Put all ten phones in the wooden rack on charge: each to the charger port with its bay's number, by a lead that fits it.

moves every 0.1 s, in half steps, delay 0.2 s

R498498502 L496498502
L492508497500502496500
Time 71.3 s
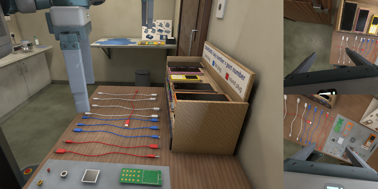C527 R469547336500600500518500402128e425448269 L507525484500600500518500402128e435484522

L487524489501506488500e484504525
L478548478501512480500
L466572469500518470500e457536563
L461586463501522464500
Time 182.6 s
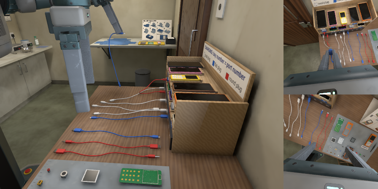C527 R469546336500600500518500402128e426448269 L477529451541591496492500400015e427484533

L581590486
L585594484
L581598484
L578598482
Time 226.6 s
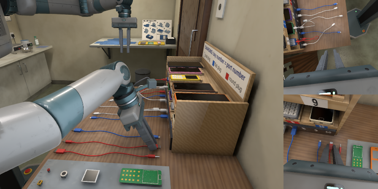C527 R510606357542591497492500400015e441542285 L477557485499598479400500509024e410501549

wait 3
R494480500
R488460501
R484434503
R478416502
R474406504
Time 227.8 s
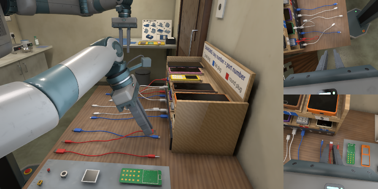C527 R505588358542590497492500400015e442536283 L477557484499598479400500509024e410501549

R458396501
R454398503
R452398504e522450502
R452400504e524428498
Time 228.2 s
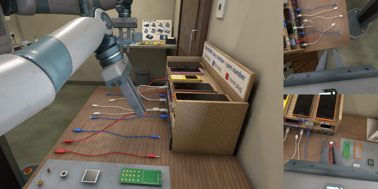C527 R499572358543590497492500400015e445529282 L477557484498598479400500509024e410501549

R452400504e525408494
R451402506e525394492
R449404508e524388496
R447400512e522376500
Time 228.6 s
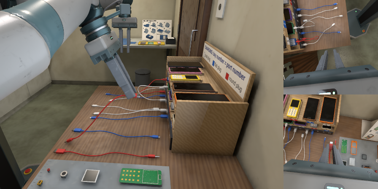C527 R492557359543590497492500400015e448520281 L477557484498598479400500509024e410501549

R445394516e520364503
R443388518e512350507
R440390522e509356515
R442398528e506364525
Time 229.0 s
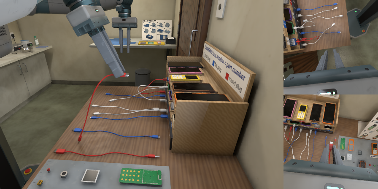C527 R485541361543590497492500400015e451501280 L477557484498598479400500509024e410501549

R447412538e511384537
R458436553e516396551
R467456568e527416570
R471472586
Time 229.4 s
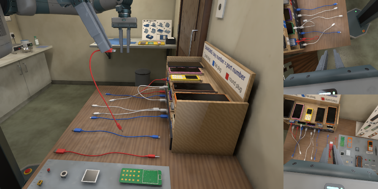C527 R476526366543590497492500400015e453479283 L477557484499598479400500509024e410501549

R475486598
R479514597
R487544587502500498500
R502568558e536534561
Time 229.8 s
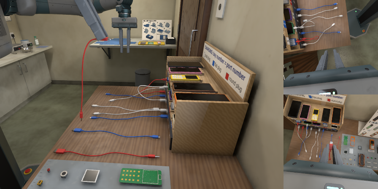C527 R472522379542591496492499400015e458468296 L477557485499598479400500509024e410501549

R520578532
R544580507
R562578497
R577578492
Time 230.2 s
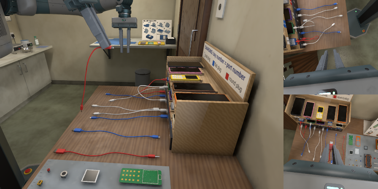C527 R473532388543590496492500400015e464470308 L477557485499598479400500509024e410501549

R581578490
R579580490
R575582492
R571586491
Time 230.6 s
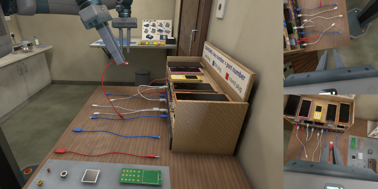C527 R485545387542591497492500400015e465480306 L477557485499598479400500509024e410501549

R567590491
R563590493
R559590492e502550504
R552588496
